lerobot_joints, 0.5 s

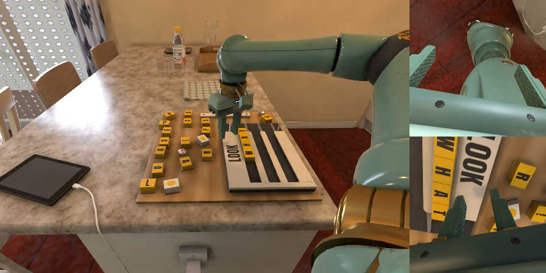R joints -25 108 33 104 135 -101 72, 441 -446 76, 0 0 -100, 30 96 0, 34. L joints 148 46 -86 113 -96 140 -156, 320 188 315, 0 0 -100, 0 -100 0, 110. Torso joints 274. Base. Head -45 36. Camera 154 -62 405, 57 -57 -59, -71 -71 0
{"right_j1.pos": -24.8, "right_j2.pos": 107.7, "right_j3.pos": 33.4, "right_j4.pos": 104.1, "right_j5.pos": 134.6, "right_j6.pos": -101.0, "right_j7.pos": 71.9, "right_grip.pos": 31, "left_j1.pos": 147.6, "left_j2.pos": 45.5, "left_j3.pos": -85.9, "left_j4.pos": 113.5, "left_j5.pos": -95.9, "left_j6.pos": 139.7, "left_j7.pos": -156.2, "left_grip.pos": 100, "t1.pos": 274.5, "forward.pos": 0.0, "left.pos": 0.0, "turn_left.pos": 0.0, "pan.pos": -45.0, "tilt.pos": 36.0}

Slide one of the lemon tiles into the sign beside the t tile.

{"right_j1.pos": -38.2, "right_j2.pos": 123.1, "right_j3.pos": 48.2, "right_j4.pos": 116.7, "right_j5.pos": 134.6, "right_j6.pos": -90.8, "right_j7.pos": 38.6, "right_grip.pos": 31, "left_j1.pos": 147.8, "left_j2.pos": 45.5, "left_j3.pos": -85.9, "left_j4.pos": 113.4, "left_j5.pos": -95.9, "left_j6.pos": 139.9, "left_j7.pos": -156.4, "left_grip.pos": 100, "t1.pos": 273.4, "forward.pos": 0.0, "left.pos": -0.1, "turn_left.pos": 0.0, "pan.pos": -44.9, "tilt.pos": 36.0}
